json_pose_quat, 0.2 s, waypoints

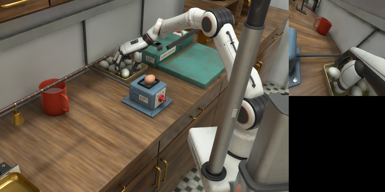R 642 411 893, 0 17 -98, 0 98 17, 38, tips 22 36 177, 34 95 178, 9 95 178, -15 61 79, -31 59 72. Camera -759 553 1756, 80 -14 -59, -14 -99 6
{"arm": {"position": [0.642, 0.411, 0.893], "rotation": [0.000, 0.001, 0.996, 0.087], "gripper": 0.038, "thumb": [0.022, 0.036, 0.177], "index": [0.034, 0.095, 0.178], "middle": [0.009, 0.095, 0.178], "ring": [-0.015, 0.061, 0.079], "little": [-0.031, 0.059, 0.072]}}

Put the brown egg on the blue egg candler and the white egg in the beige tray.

{"arm": {"position": [0.642, 0.411, 0.890], "rotation": [0.001, 0.001, 0.996, 0.087], "gripper": 0.023, "thumb": [0.022, 0.044, 0.175], "index": [0.033, 0.091, 0.177], "middle": [0.009, 0.092, 0.177], "little": [-0.030, 0.059, 0.073]}}
